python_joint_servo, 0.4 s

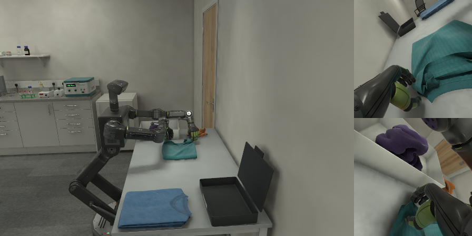R joints 76 -10 -86 80 63 -62 16, 395 236 43, 5 -9 -99, 28 96 -7, 41, tips 15 19 124, 21 74 125, 4 75 125, -12 75 122, -27 77 109. L joints 73 33 -63 45 106 -78 -66, 609 238 43, -6 -8 -99, -31 95 -6, 40, tips 15 -19 124, 21 -74 125, 4 -74 125, -13 -75 121, -28 -77 109. Torso joints 349. Base. Camera 435 -1727 852, 3 95 -30, 100 -3 -2
right.servo_j([1.332, -0.171, -1.508, 1.391, 1.091, -1.086, 0.282])
right.gripper.move(0.041)
right.move_thumb(0.015, 0.019, 0.124)
right.move_index(0.021, 0.074, 0.125)
right.move_middle(0.004, 0.075, 0.125)
right.move_ring(-0.012, 0.075, 0.122)
right.move_little(-0.027, 0.077, 0.109)
left.servo_j([1.266, 0.577, -1.101, 0.780, 1.854, -1.354, -1.158])
left.gripper.move(0.040)
left.move_thumb(0.015, -0.019, 0.124)
left.move_index(0.021, -0.074, 0.125)
left.move_middle(0.004, -0.074, 0.125)
left.move_ring(-0.013, -0.075, 0.121)
left.move_little(-0.028, -0.077, 0.109)
torso.move(0.349)
base.move(0.000, 0.000, 0.000)

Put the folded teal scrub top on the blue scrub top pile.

right.servo_j([1.430, -0.129, -1.510, 1.467, 1.133, -1.055, 0.484])
right.gripper.move(0.040)
right.move_thumb(0.014, 0.019, 0.124)
right.move_index(0.020, 0.075, 0.125)
right.move_little(-0.028, 0.077, 0.109)
left.servo_j([1.337, 0.626, -1.120, 0.880, 1.813, -1.405, -1.139])
left.move_ring(-0.012, -0.074, 0.121)
left.move_little(-0.028, -0.077, 0.110)
